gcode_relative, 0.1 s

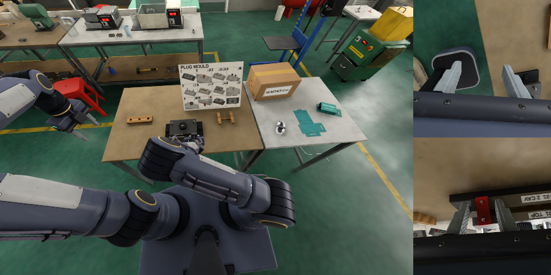R 480 33 42, 71 2 -71, 0 100 3, 40. L 387 442 314, 0 0 -100, 96 -30 0, 64. Base. Camera 39 -3 786, 50 -5 -86, -9 -100 0

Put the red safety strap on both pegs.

T1 G91 G1 X-11.2 Y-1.1 Z9.7
